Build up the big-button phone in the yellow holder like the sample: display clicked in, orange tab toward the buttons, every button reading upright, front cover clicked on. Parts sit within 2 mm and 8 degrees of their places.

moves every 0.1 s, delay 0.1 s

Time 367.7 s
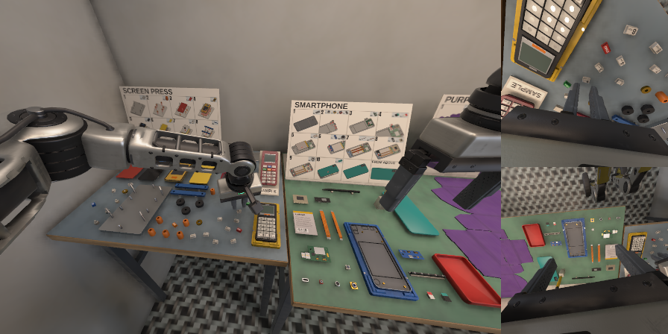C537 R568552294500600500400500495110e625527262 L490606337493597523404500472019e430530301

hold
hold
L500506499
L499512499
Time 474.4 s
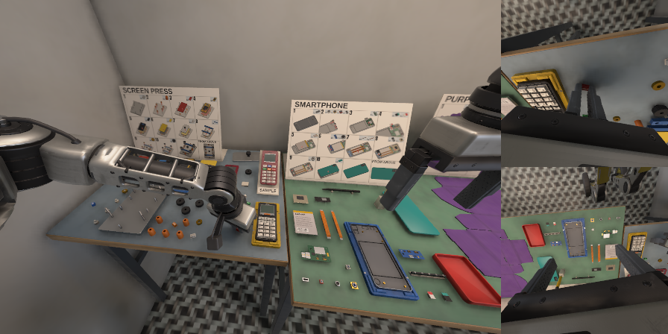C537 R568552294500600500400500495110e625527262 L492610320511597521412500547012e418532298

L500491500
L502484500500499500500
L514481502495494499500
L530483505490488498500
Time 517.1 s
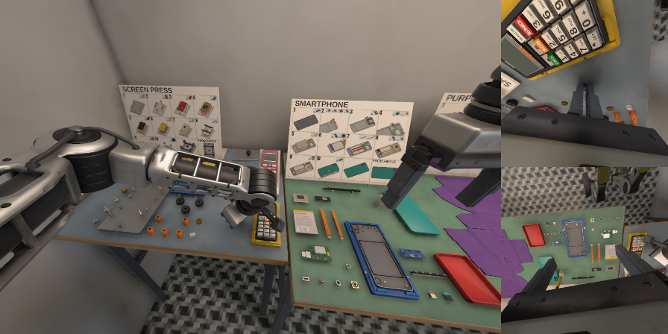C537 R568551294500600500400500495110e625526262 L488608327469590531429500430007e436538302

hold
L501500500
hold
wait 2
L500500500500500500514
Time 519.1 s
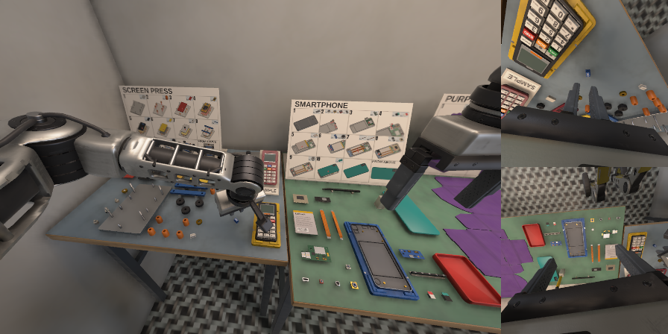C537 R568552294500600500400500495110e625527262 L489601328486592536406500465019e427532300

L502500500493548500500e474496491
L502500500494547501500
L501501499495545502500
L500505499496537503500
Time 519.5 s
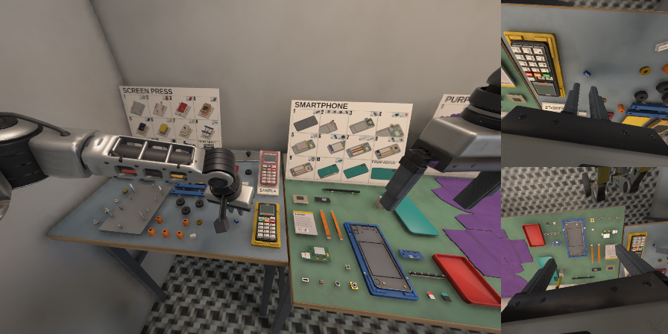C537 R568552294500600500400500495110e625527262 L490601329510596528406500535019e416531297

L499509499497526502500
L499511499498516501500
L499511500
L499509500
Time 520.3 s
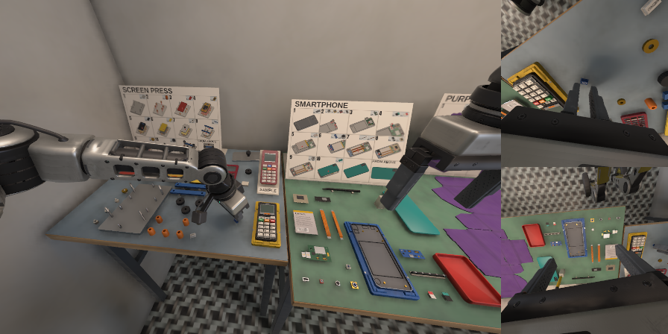C537 R567552294500600500400500495110e625527262 L489606328517597517430500571019e414533296

hold
L501504499500501500500
L501507498
L501506498
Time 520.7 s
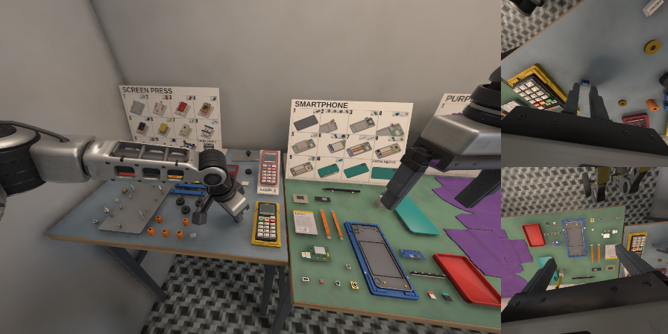C537 R567552294500600500400500495110e625527262 L490608327518597517430500572019e414534296

L501504499
hold
L500501500
L500501500
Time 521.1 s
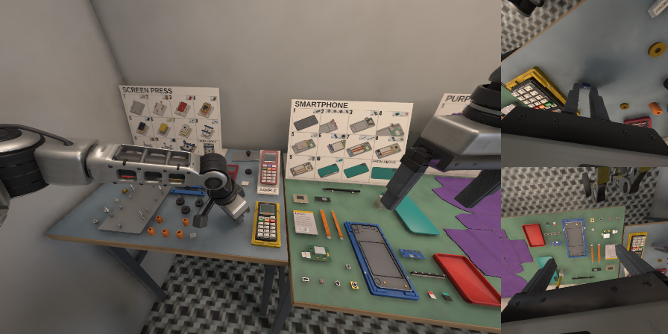C537 R568552294500600500400500495110e625527262 L490609327518597517430500572019e415535296

hold
hold
hold
L500500500500500500492
hold
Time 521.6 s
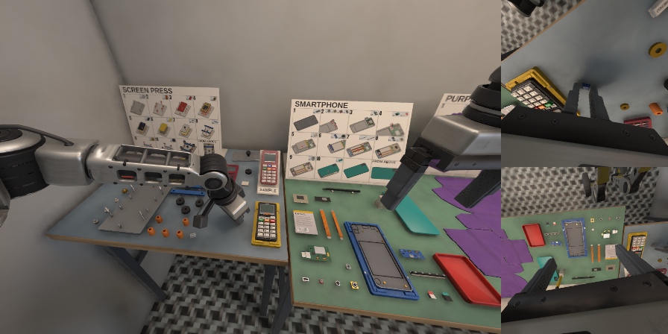C537 R568552294500600500400500495110e625527262 L490609327518597517430500572012e415535296

L500500500500500500495
hold
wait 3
L500499500
L502493500
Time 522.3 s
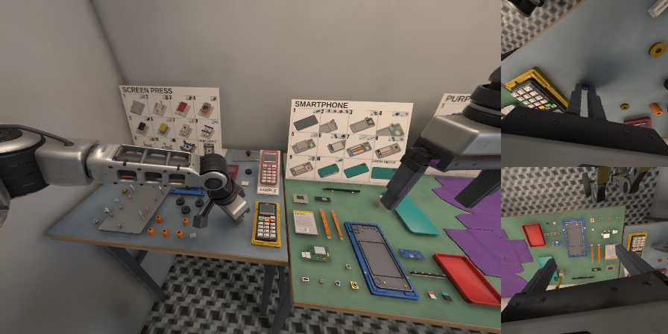C537 R568552294500600500400500495110e625527262 L490609327518597517430500572012e415535296

L504483500
L511479499497493501500
L521482499491480501500
L531488499487470500500
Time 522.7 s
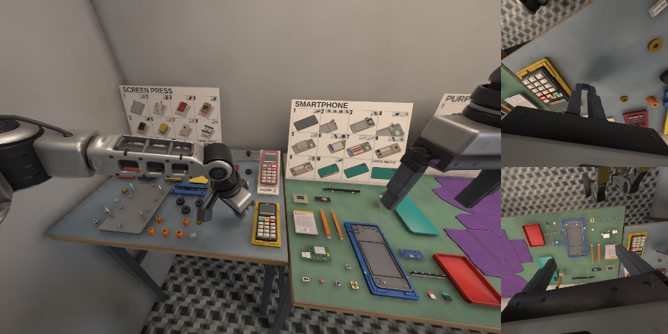C537 R568552294500600500400500495110e625527262 L495602327515598513421504561012e420532298

L536494499485467499500e540500511
L534497499487470497500
L529497501490475496500
L519500501493482497500
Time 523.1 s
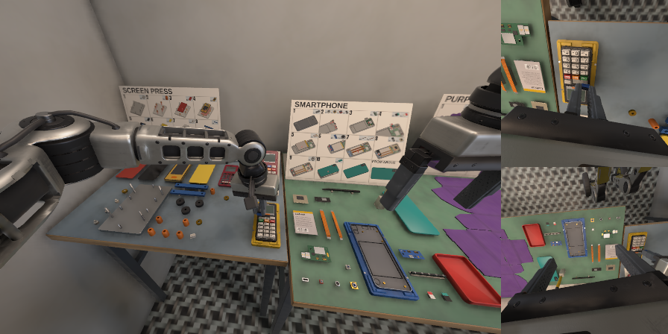C537 R567552294500600500400500495110e625527262 L508600327515599501404514523012e432532301

L510504501497490498500
L504505500499496499500
hold
L500502500
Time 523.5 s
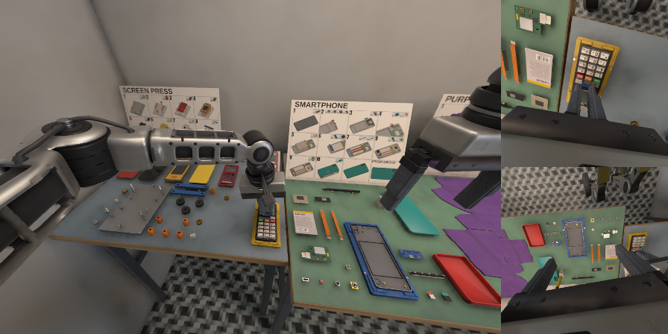C537 R568552294500600500400500495110e625527262 L512601327517599498402517509012e436535302

hold
L500501501
hold
hold
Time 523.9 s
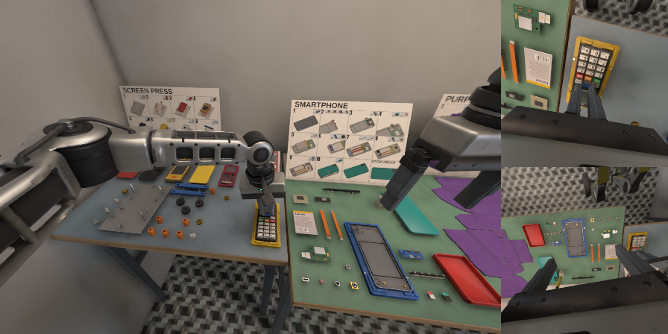C537 R568552294500600500400500495110e625527262 L512602328517599498402517509012e437535302

hold
L499504499
L499508499
L499508499
L499505500
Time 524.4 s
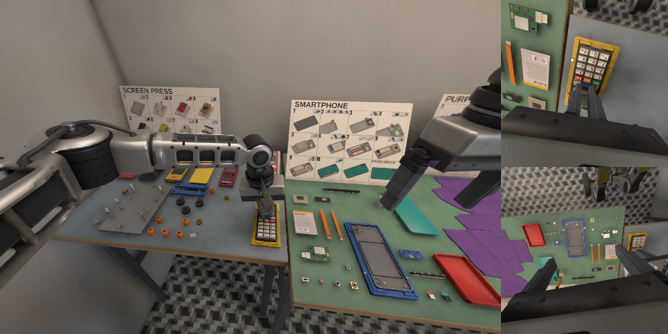C537 R568552294500600500400500495110e625527262 L512604327517599498402517509012e436536302

L500504500
L500503500
L500502501
L499502501
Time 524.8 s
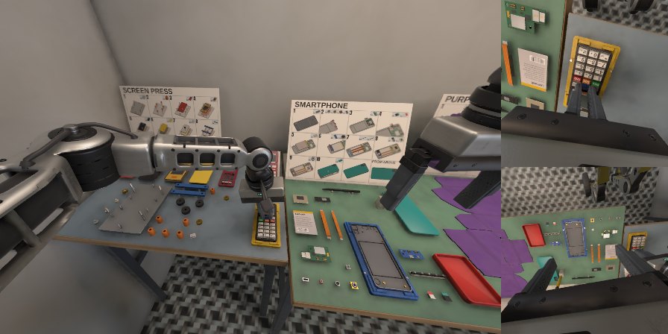C537 R568552294500600500400500495110e625527262 L512605327517599498402517509012e436537302

L499502502
L498501502
hold
hold
hold
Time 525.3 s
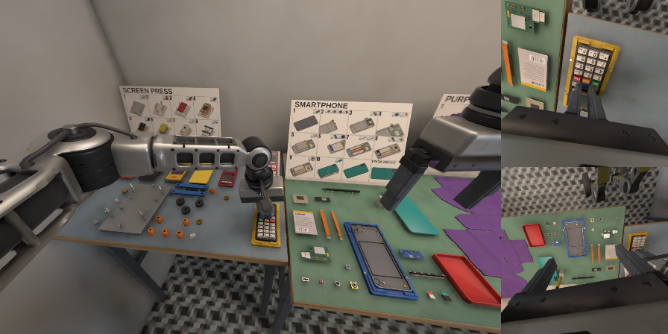C537 R568552294500600500400500495110e625527262 L512605327517598498402517509012e436537302

hold
hold
L499501502500500500514
L499501502500500500507
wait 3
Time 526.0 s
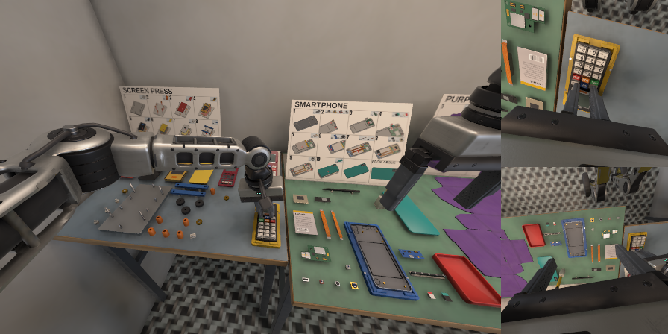C537 R568552294500600500400500495110e625527262 L511605328518598498402518509019e436537302

L500500500
L500499500
L500496500
L494493498501499501500
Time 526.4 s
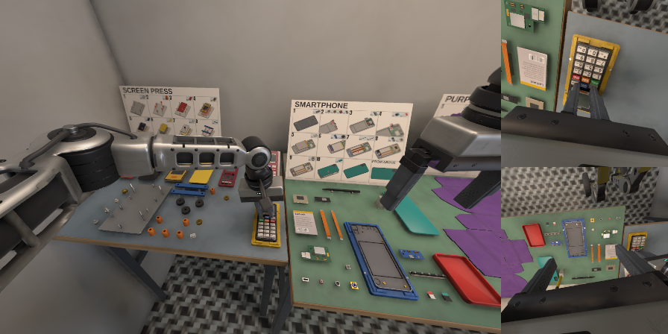C537 R568552294500600500400500495110e625527262 L511605328517598498402517509019e436537302

L483491496503496502500
L468492493505492503500e469484494
L452495489506488504500e459482490
L442497487507486505500e453484485
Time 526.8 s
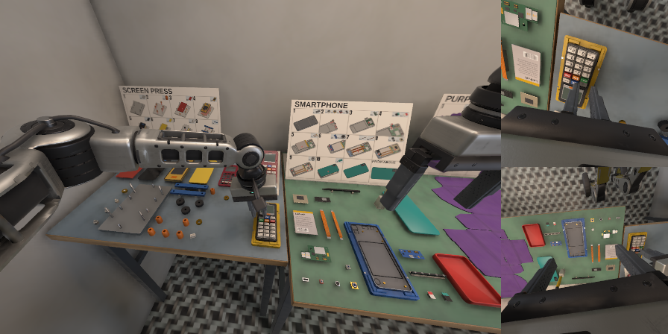C537 R567551294500600500400500495110e625526262 L501601325514599505401514502019e424530299

L439499486508485506500e453486481
L440501487507485507500e460489480
L443502489506486507500
L449502491505488507500
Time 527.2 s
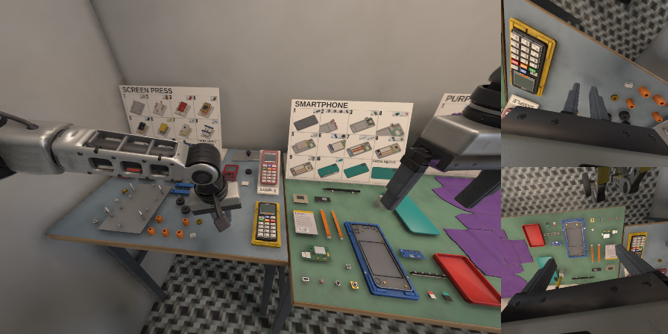C537 R568552294500600500400500495110e625527262 L478601320504599517402507483019e409526293

L459501492504490506500
L473502494502493504500
L486505497501497502500
L495506499500499501500
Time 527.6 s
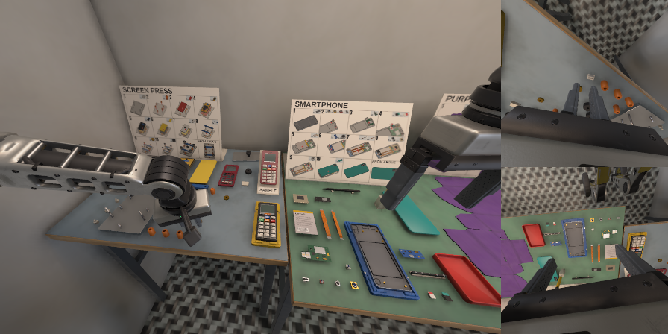C537 R568552294500600500400500495110e625527262 L460602316493597523405501468019e398526285

L499503499
hold
L500500500
hold
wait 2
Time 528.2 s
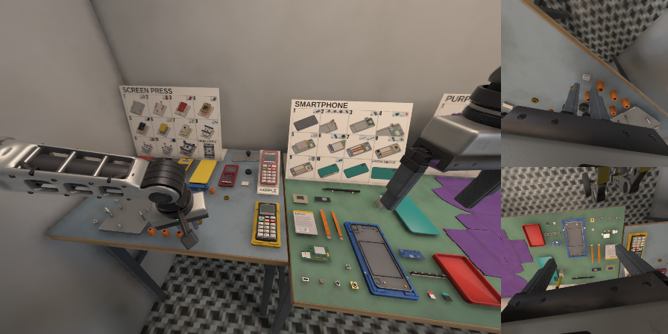C537 R568552294500600500400500495110e625527262 L459603315492597523405500468019e397527285

L500502500
L499504500
L499506500500501500500
L499506500
L500506500
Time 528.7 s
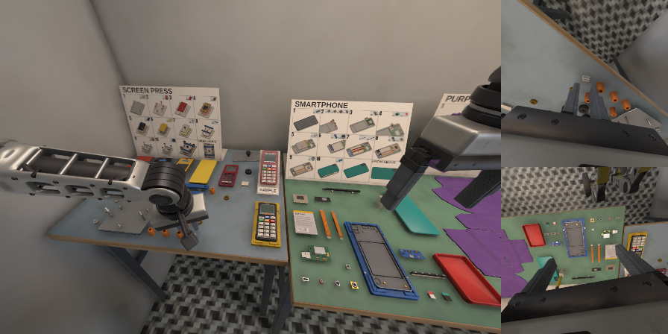C537 R568552294500600500400500495110e625527262 L459605315492597523405500468019e397528285

L500505500
L500505500
L500506499
L500506499
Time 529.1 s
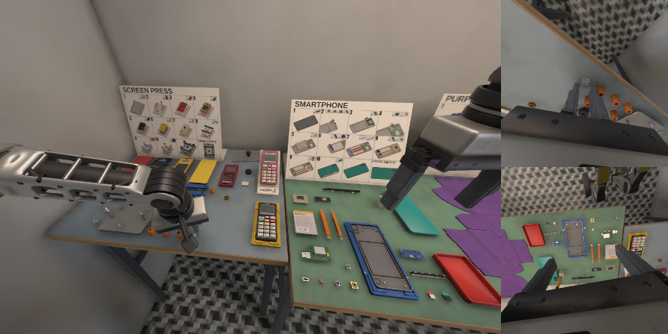C537 R568552294500600500400500495110e625527262 L459607315492597523405500468019e397529285

L500506499
L500505500
hold
hold
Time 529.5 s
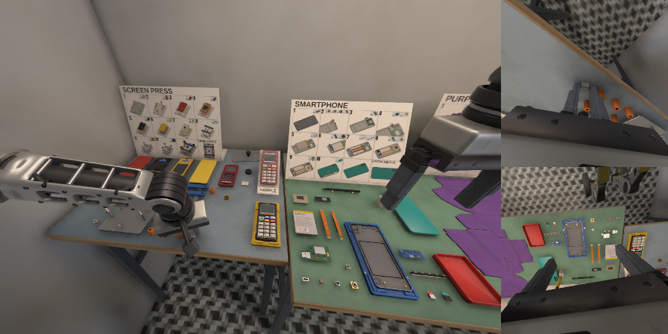C537 R568552294500600500400500495110e625527262 L459610315492597523405500468019e398531285

hold
L500500500500500500492
hold
L500500500500500500495
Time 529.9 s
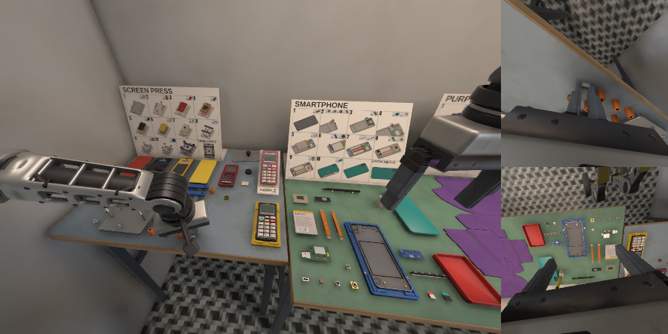C537 R568552294500600500400500495110e625527262 L459610315492597523405500468013e398531285

hold
hold
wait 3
L500497499e500495500
L501488499e502489500
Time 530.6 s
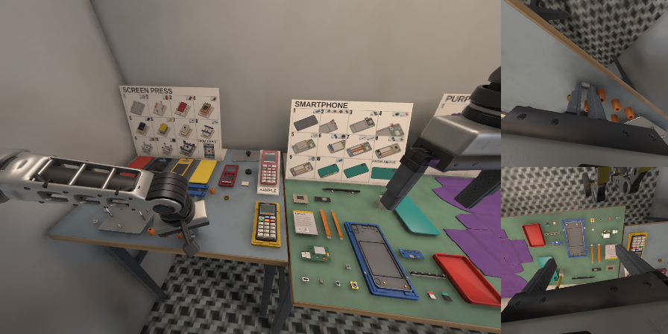C537 R568552294500600500400500495110e625527262 L459609315493597523405500468012e398530285

L506481501500501500500e503489501
L521480505498505498500e510492507
L536483510496509495500e521494514
L547492514494512494500e528499519
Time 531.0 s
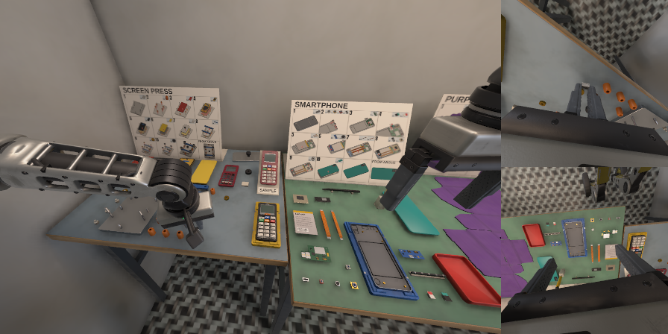C537 R568552294500600500400500495110e625527262 L465602317496598521404502473012e400527286

L553499516493514493500e534505521
L554500516493515493500
L553498515493514493500
L549499512494512494500
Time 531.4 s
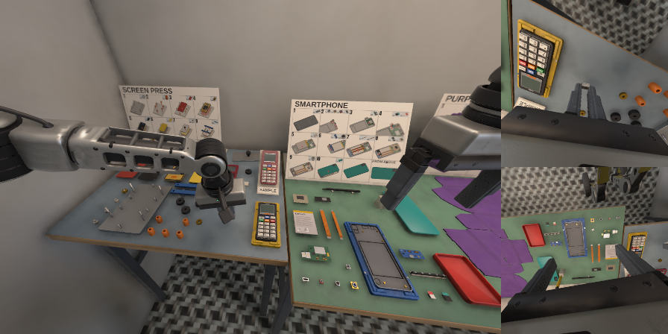C537 R567552294500600500400500495110e625527262 L487601324509599510401509493012e414528295

L543501509495510495500
L535501506496509496500
L526500504496507497500
L515502503
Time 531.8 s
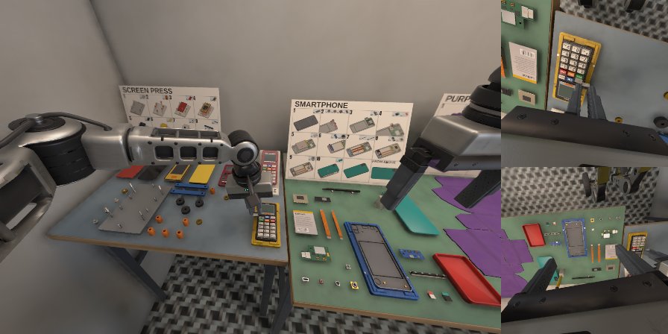C537 R567552294500600500400500495110e625527262 L505601327516599500402516507012e429533301

L506505502499501499500
hold
L500502499
hold
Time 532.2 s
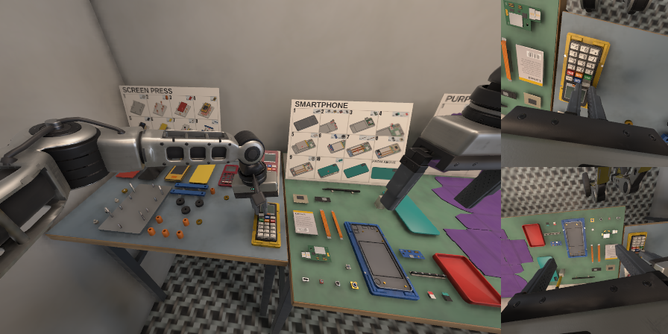C537 R568552294500600500400500495110e625527262 L508602328518598498402518509012e433535302

L500501499
hold
hold
L500503500e501497501
L501505500
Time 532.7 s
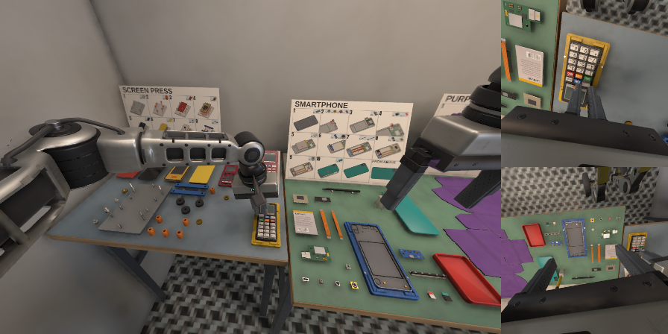C537 R568552294500600500400500495110e625527262 L508603328518598498402518509012e433535302

L501505500
L500505499
hold
L500502500
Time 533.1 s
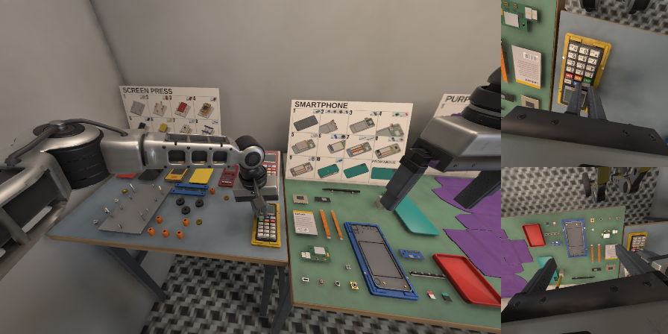C537 R568552294500600500400500495110e625527262 L508605328517598498402518509012e433535302

L500501501
L499500502
L499500502
L499500502
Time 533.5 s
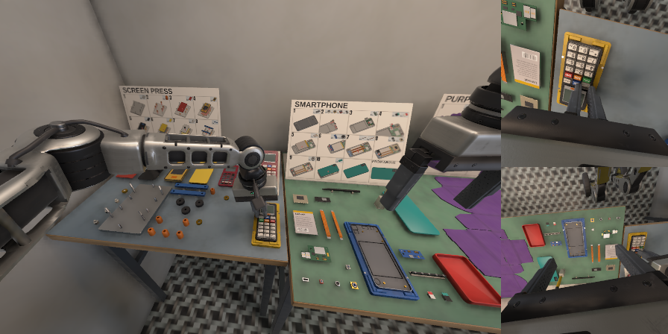C537 R568552294500600500400500495110e625527262 L508605328518598498402518509012e433536302

hold
L500500501
hold
L500501501
hold
hold
hold
hold
L499501502
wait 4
L500500500500500500500
hold
hold
hold
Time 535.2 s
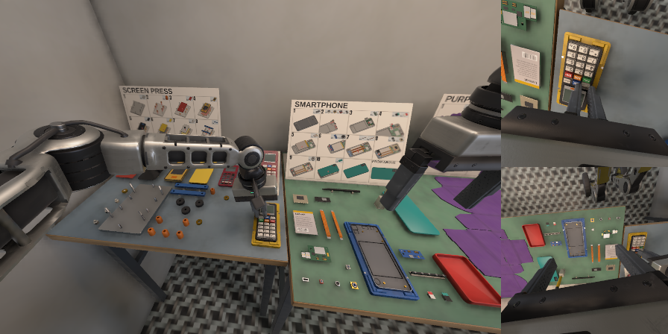C537 R568552294500600500400500495110e625527262 L508605328518598498402518509012e433536302

L500500500500500500514
L500500500500500500507
hold
hold
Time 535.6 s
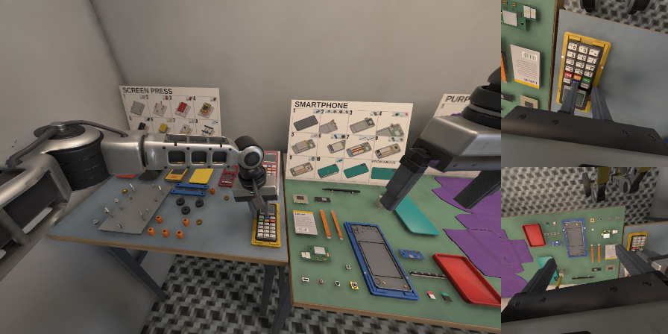C537 R568552294500600500400500495110e625527262 L508605328518598498402518509019e433536302

L500500500
L499500501
L498500501501500501500
L499497500
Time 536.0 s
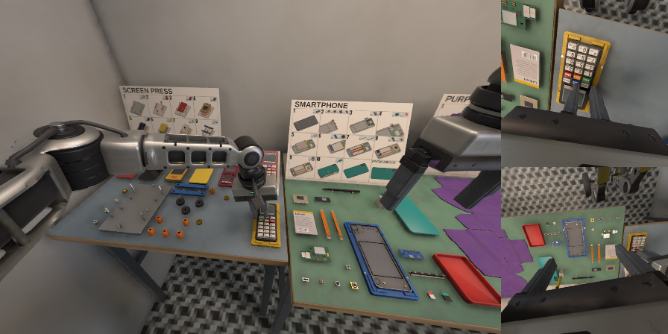C537 R568552294500600500400500495110e625527262 L507605328517598498402517509019e433536302

L500493500
L501487500
L501485500
L500487500
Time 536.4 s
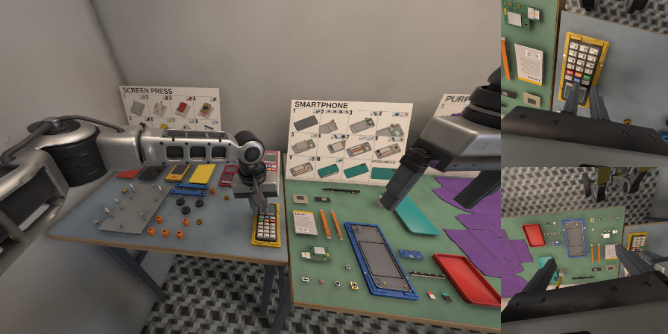C537 R568552294500600500400500495110e625527262 L507601328517599498402517509019e433534302

L500491501
L500495501
L500498500
hold
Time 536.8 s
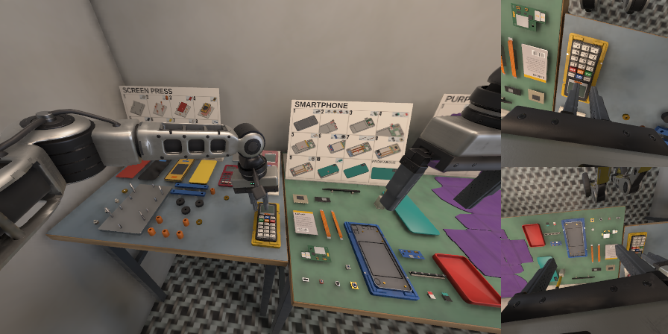C537 R568552294500600500400500495110e625527262 L507598329517599498402517509019e432532302

hold
hold
L495498507501500500540
L490496516503500501540
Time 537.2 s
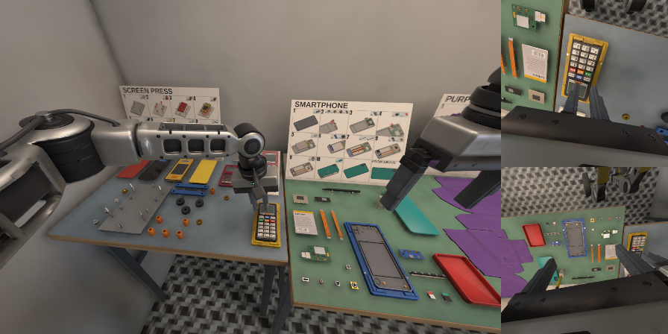C537 R568552294500600500400500495110e625527262 L507598329517599499402517509019e432532302

L482499530505500502540
L476503541507500504500e499499500
L471505547508500504500e499499500
L470505548509500504500e499502500
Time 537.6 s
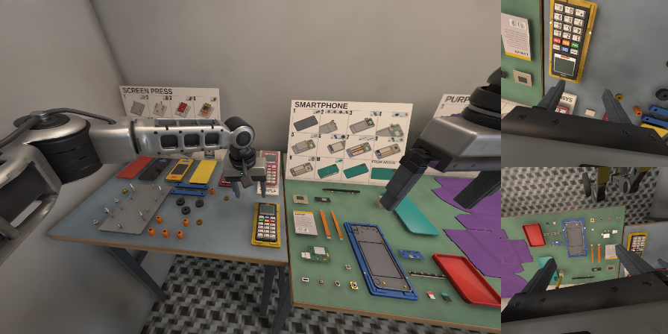C537 R568552294500600500400500495110e625527262 L497598346512599508401511511070e431532301

L468506548509499504500e500503500
L470507547509499504500
L473507544509499504500
L476507539508499504500
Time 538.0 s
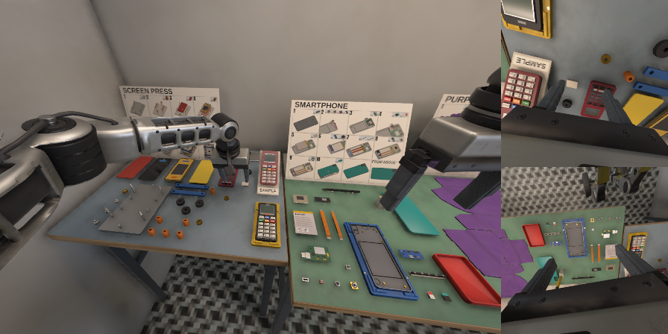C537 R568552294500600500400500495110e625527262 L483601366506598521401504510070e432534302

L482507531506499503500
L488508521504499502500
L494508511
L499508503
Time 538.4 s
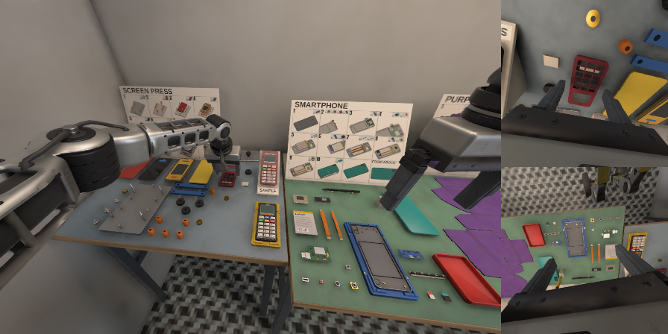C537 R568552294500600500400500495110e625527262 L477604375503596527400500509070e435537302

L501505500501500500500
hold
hold
L499499500
